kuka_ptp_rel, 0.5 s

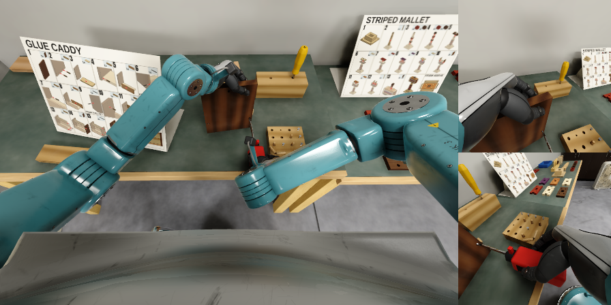R joints 69 17 -118 114 26 -103 -145, 384 -92 862, 62 31 -72, 12 -94 -31, 36, tips 15 20 124, 20 70 125, 4 72 125. L joints 41 11 -44 93 27 -59 66, 544 -46 987, 1 -67 -74, -100 -4 2, 11, tips 17 -35 124, 20 -62 125, 4 -61 125. Torso joints 372. Base. Head 0 62. Camera 111 1 1409, 47 0 -88, 0 -100 0

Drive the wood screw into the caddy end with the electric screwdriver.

R: PTP_REL {A1 -0.37, A2 12.94, A3 1.16, A4 6.59, A5 -8.21, A6 19.66, A7 5.18}
R: GRIP(21.2)
L: PTP_REL {A1 -0.02, A2 0.06, A3 0.03, A4 0.03, A5 0.06, A6 0.03, A7 -0.03}
L: GRIP(0.0)
